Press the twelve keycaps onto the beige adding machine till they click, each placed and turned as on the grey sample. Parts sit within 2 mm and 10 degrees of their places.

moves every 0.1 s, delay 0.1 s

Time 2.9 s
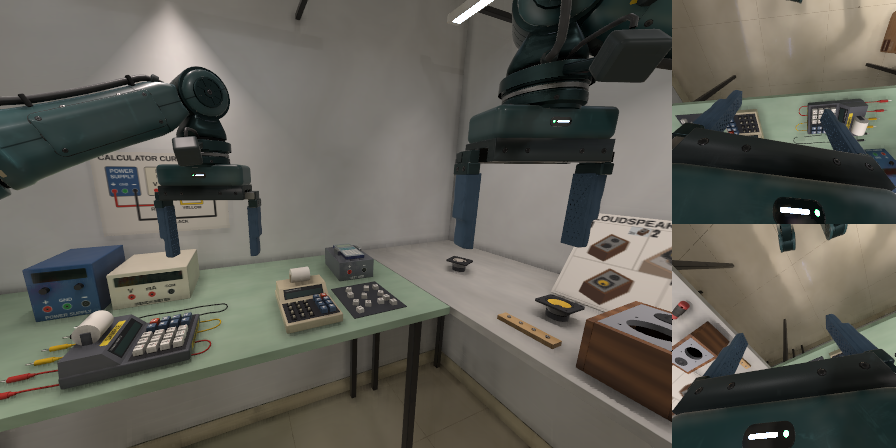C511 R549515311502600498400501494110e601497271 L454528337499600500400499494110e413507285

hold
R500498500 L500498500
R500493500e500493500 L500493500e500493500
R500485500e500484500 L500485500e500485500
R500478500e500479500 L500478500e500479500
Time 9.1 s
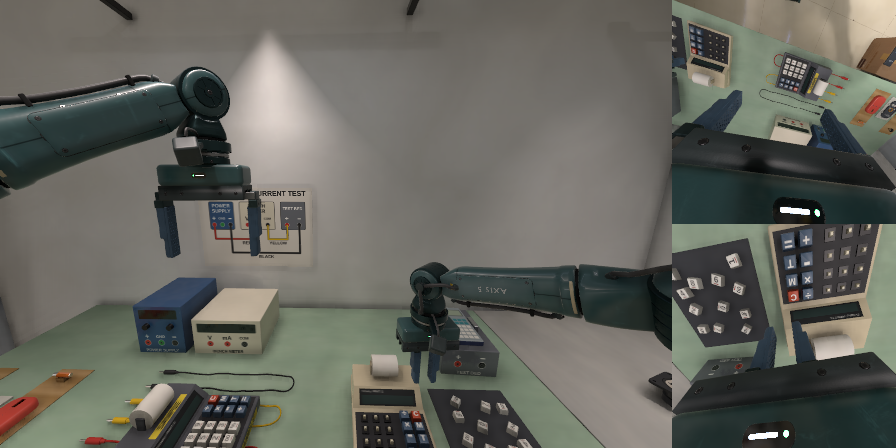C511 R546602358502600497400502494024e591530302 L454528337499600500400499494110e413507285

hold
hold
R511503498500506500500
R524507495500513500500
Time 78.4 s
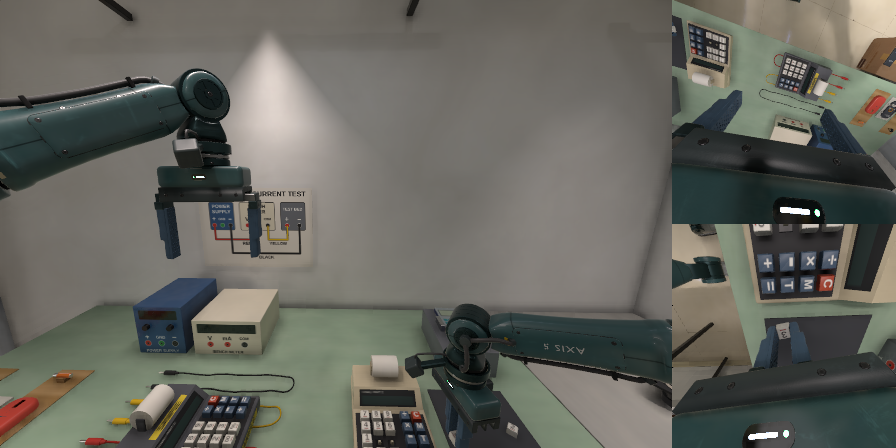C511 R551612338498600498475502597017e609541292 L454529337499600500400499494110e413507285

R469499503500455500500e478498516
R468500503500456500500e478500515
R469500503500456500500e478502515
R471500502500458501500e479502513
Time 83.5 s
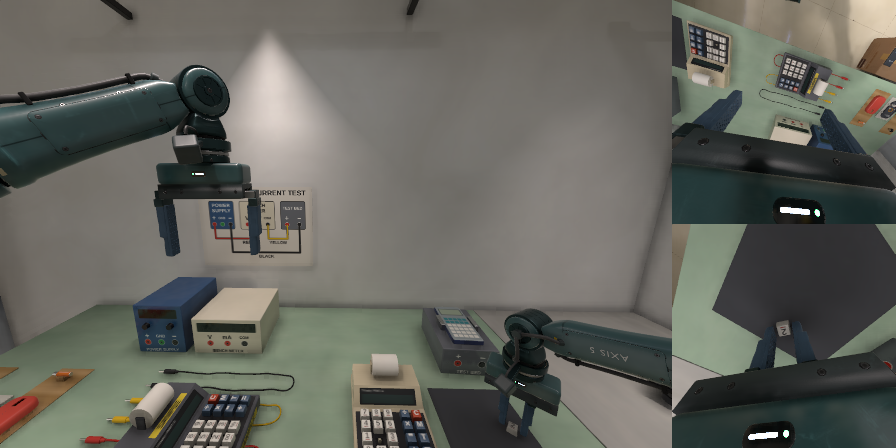C511 R589622350499600497425502566024e617547285 L454528337499600500400499494110e413507285

hold
R500501500
hold
R500499500
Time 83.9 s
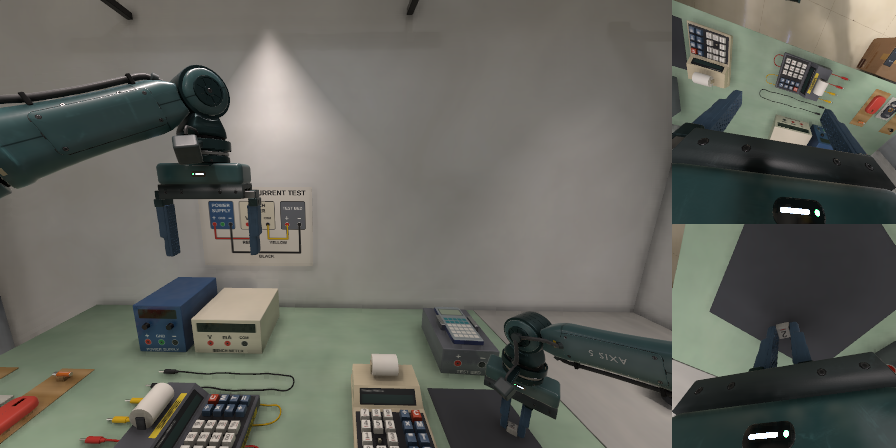C511 R589623350499600497425502566017e617547285 L454528337499600500400499494110e413507285

R500489500
R498479500500499500500
R487480498500496500500
R474488496500492500500
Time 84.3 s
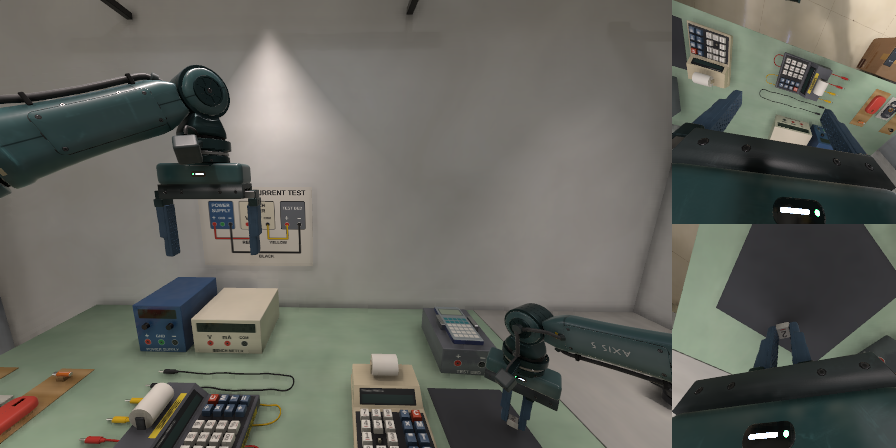C511 R588618350499600497424501565017e617546284 L454528337499600500400499494110e413507285

R460492494500488500500
R450491493500485500500e487492514
R444491492500484500500e482491518
R443492491500484500500e479492520
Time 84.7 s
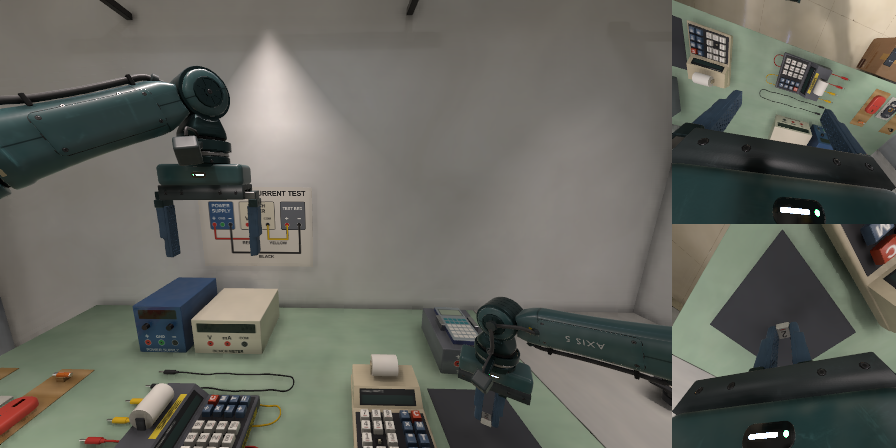C511 R570614347500600497414502550017e614544288 L454528337499600500400499494110e413507285

R444494491500484500500
R443494491500483501500
R443497491499483501500
R444498492500484500500
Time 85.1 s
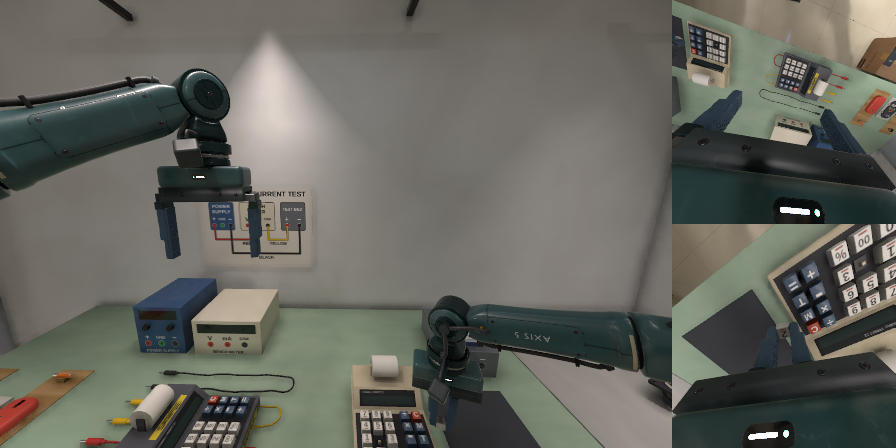C511 R546612343501600497404502528017e604542296 L454528337499600500400499494110e413507285

R447500492500485500500
R453501493500486500500e468498516
R463501495500489501500e473497512
R474501496500493501500e481499508
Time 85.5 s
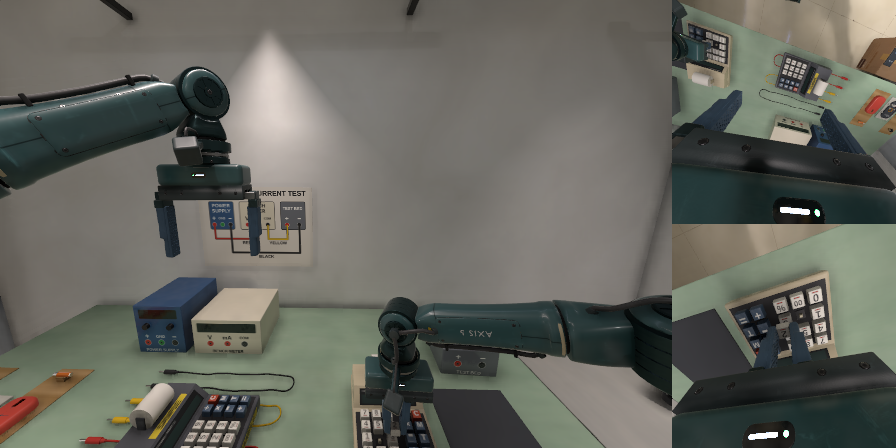C511 R525611340502600497400502507017e590541305 L454528337499600500400499494110e413506285

R487505497500496500500e490503505
R496510499
hold
R500503500
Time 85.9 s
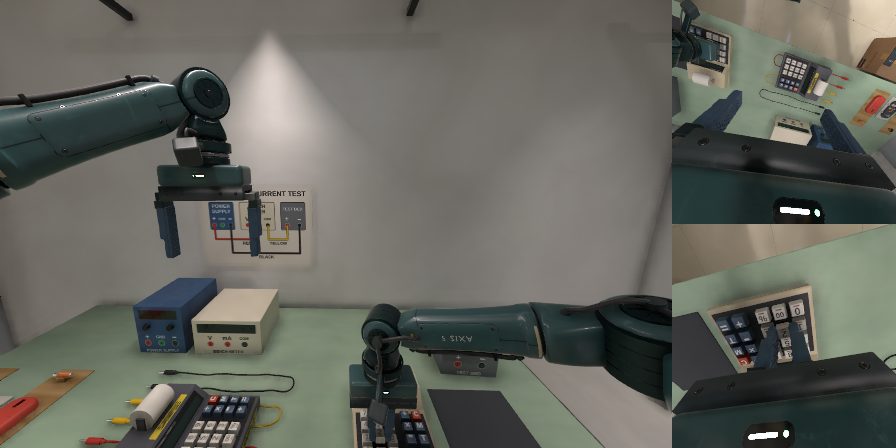C511 R520614339502600497400502501017e585542307 L454528337499600500400499494110e413507285

hold
hold
R501500500500500500514
R501500500500500500504
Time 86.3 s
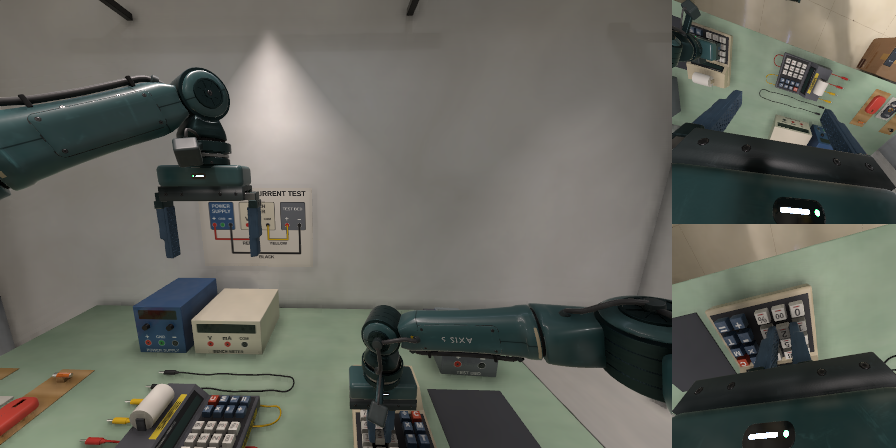C511 R520614339502600497400502501018e585543307 L454528337499600500400499494110e413507285

hold
hold
R500499500
R500496500
R500494500
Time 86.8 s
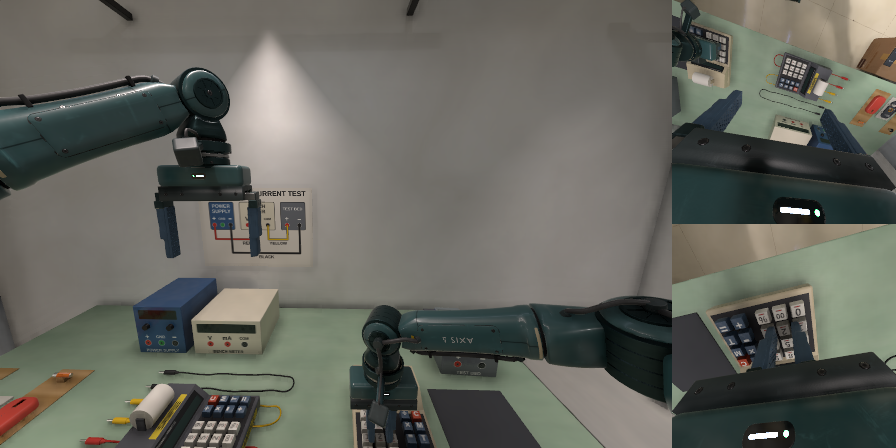C511 R520614339502600497400502501021e585543307 L454528337499600500400499494110e413507285

hold
hold
hold
R500499501500500500485
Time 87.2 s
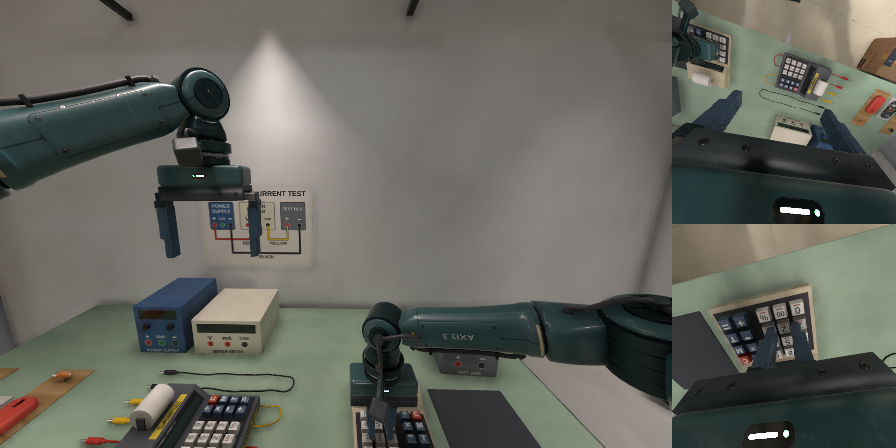C511 R520613339502600497400502501021e585542307 L454528337499600500400499494110e413507285

hold
R499500500
hold
R500502500
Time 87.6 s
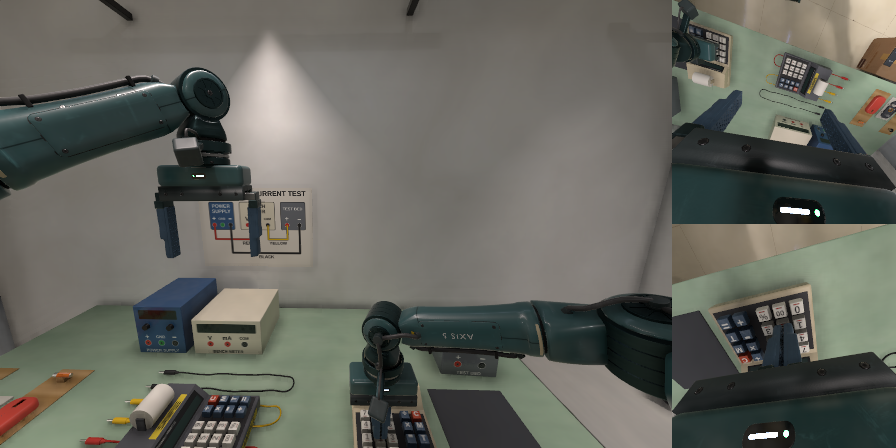C511 R520613339502600497400502501002e585542307 L454528337499600500400499494110e413507285

R500504500
R500507500
R500508500
R501506500
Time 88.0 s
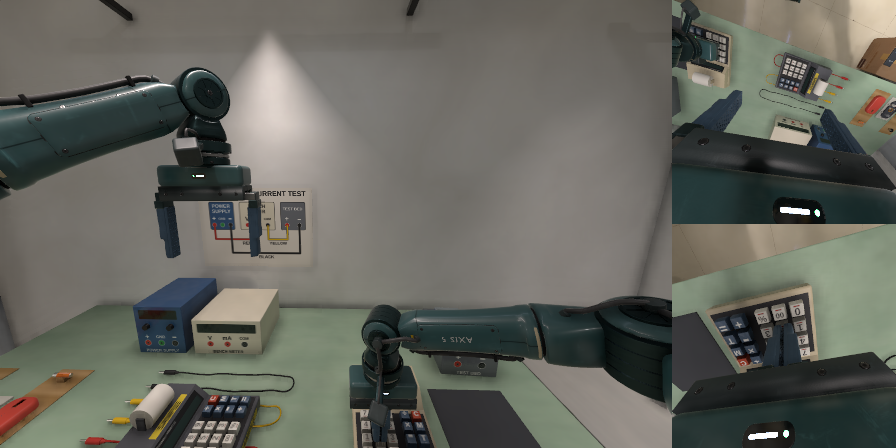C511 R520615339502600497400502501002e585543307 L454528337499600500400499494110e413507285

R501504500
hold
hold
R501496500
R501489500500500500540
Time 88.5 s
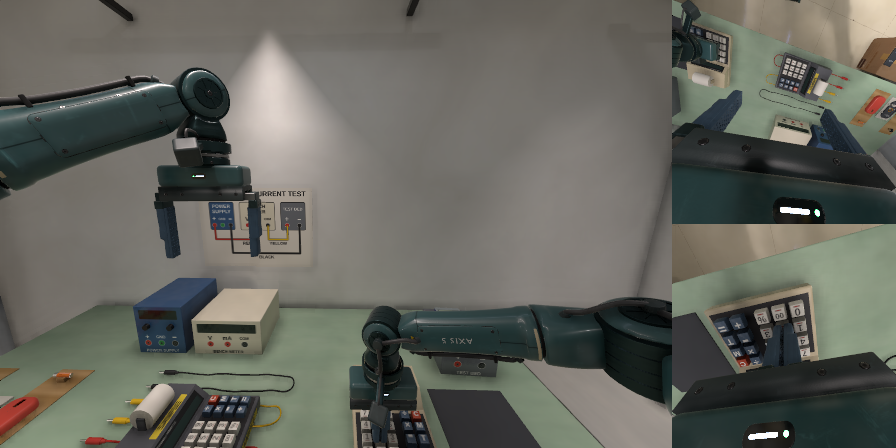C511 R520615339502600497400502501003e585543307 L454528337499600500400499494110e413507285

R503486500500500501540
R507488500500500500540
R517487501500500500540
R526485502500500500540
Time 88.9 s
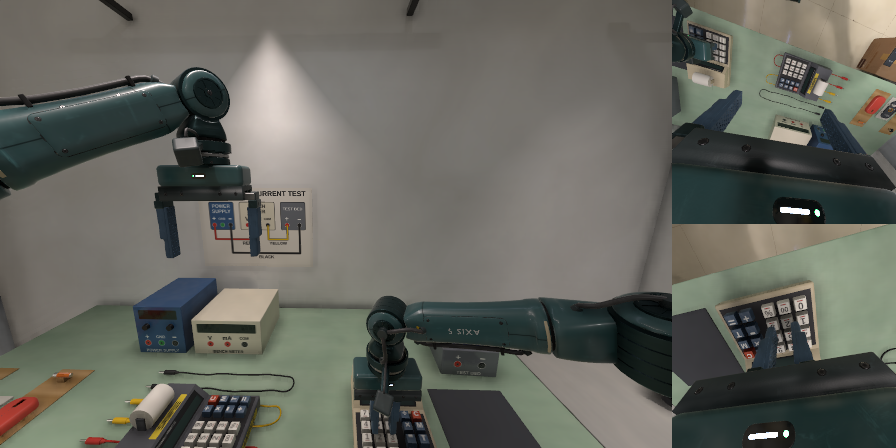C511 R522609339502600497400502501025e587541306 L454528337499600500400499494110e413507285

R537483502500500500540
R544483503500500500540
R550484504500500500533e532493478
R552485504
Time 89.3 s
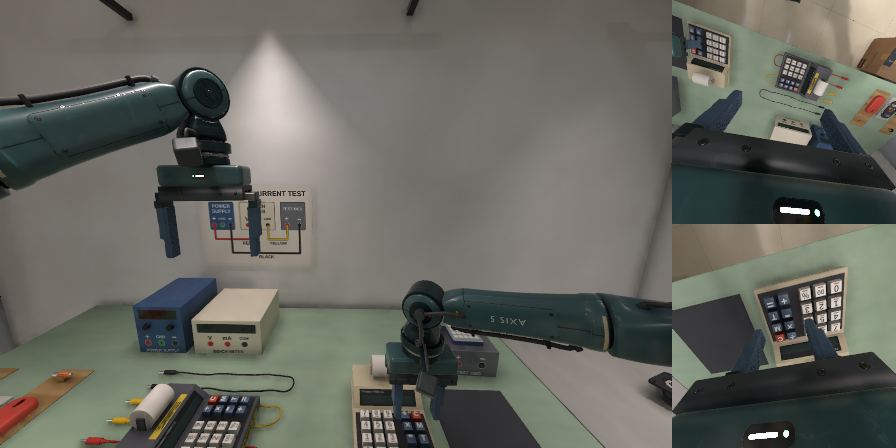C511 R539602340501600498400501502061e598539300 L454528337499600500400499494110e413507285

R544488503
R531492502
R516496501
hold
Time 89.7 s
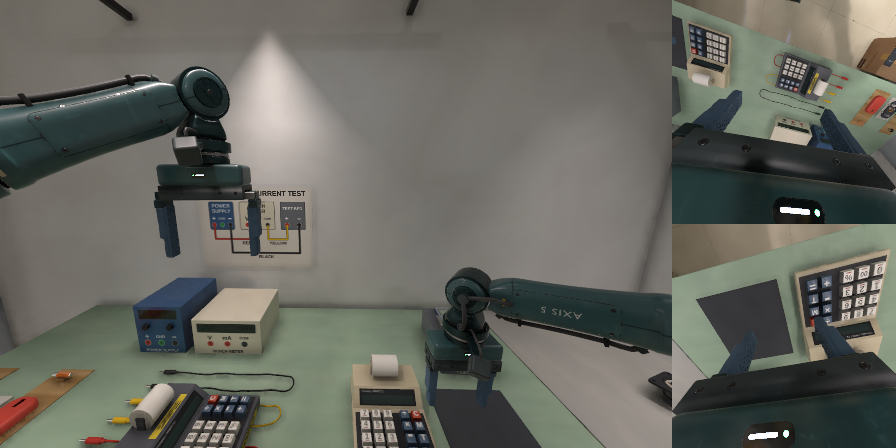C511 R555598342501600498400501502080e609537291 L454528337499600500400499494110e413507285

hold
hold
hold
hold
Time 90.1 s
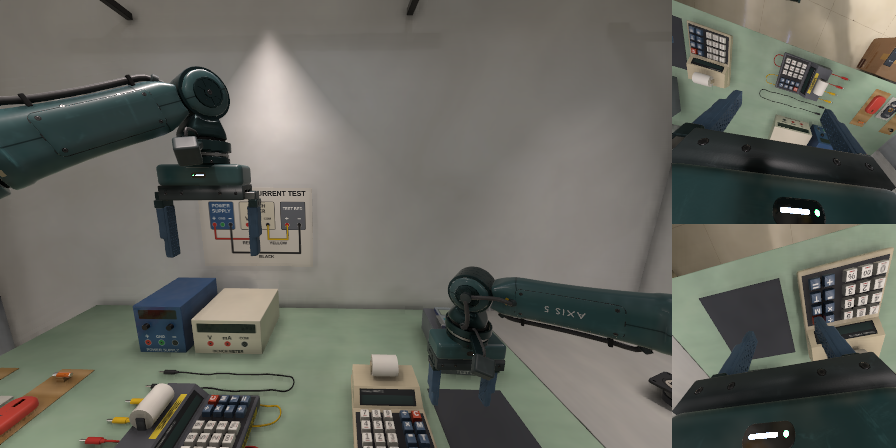C511 R556598342501600498400501501080e610537291 L454528337499600500400499494110e413507285

hold
hold
hold
hold
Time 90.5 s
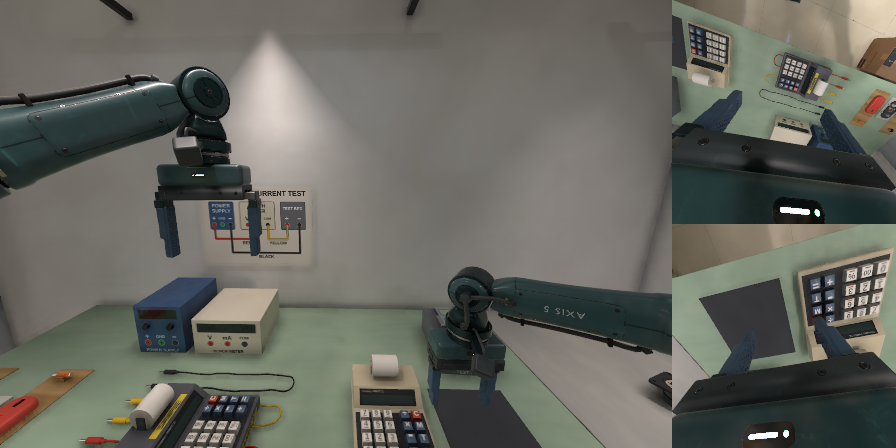C511 R556598342501600498400501502080e610537291 L454528337499600500400499494110e413507285

hold
hold
hold
hold
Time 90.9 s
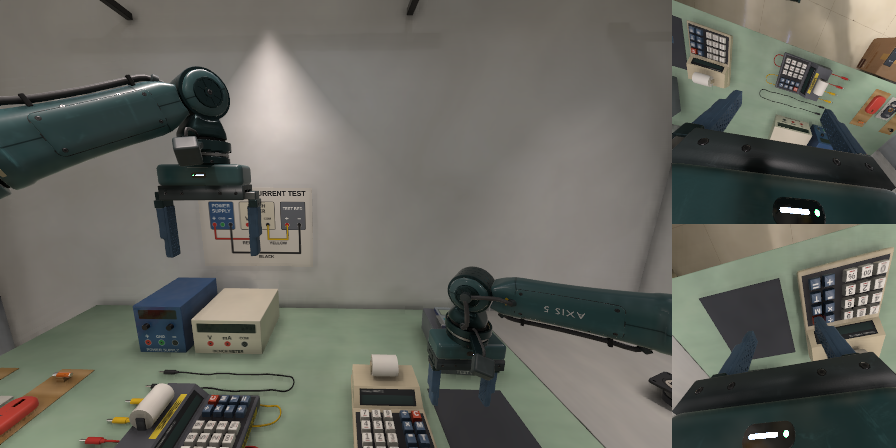C511 R556598342501600498400501502080e610537291 L454528337499600500400499494110e413507285

done
